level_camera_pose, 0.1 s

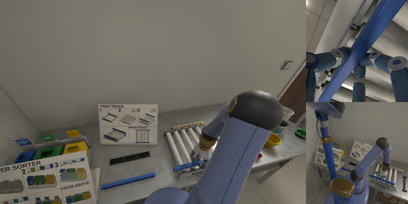R 261 724 372, -1 100 -2, -25 1 97, 10, tips 0 -19 146, 5 8 142, -5 8 142. Base. Camera 827, 0 61 79, 100 0 0
R565681343499600498475501597010t500500500i500500500m500500500 B500500500

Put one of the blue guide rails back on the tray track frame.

R572683341500600499474501597000t500524486i483485485m517485486
